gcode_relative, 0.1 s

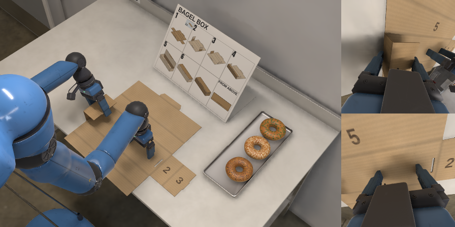R 477 -90 15, 0 0 -100, -1 -100 0, 94. L 483 133 41, -1 -45 -89, -1 -89 45, 78. Base. Camera -57 -720 1356, 44 39 -81, 67 -74 0

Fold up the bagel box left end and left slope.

T1 G91 G1 X0.0 Y0.0 Z0.0 A0.0 B0.0 C0.0 S94.0
T2 G91 G1 X-0.3 Y0.3 Z-2.9 A3.1 B-0.2 C0.0 S68.1
